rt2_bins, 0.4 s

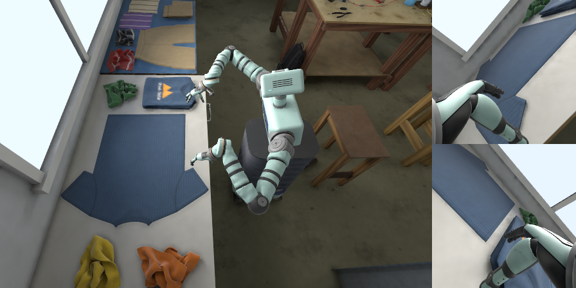R 542 -193 909, 0 0 -100, 100 0 0, 81, tips 13 -10 103, 18 89 104, 3 89 105. L 506 241 908, 0 0 -100, -100 0 0, 81, tips 13 10 103, 18 -89 104, 3 -89 105. Base. Camera 521 764 1932, -8 -53 -85, -100 5 6

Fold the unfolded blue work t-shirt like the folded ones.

0 128 128 128 128 128 128 0 128 128 128 128 128 128 128 128 128 128 128 128 128 128 128 0 128 128 128 128 128 128 128 128 128 125 142 129
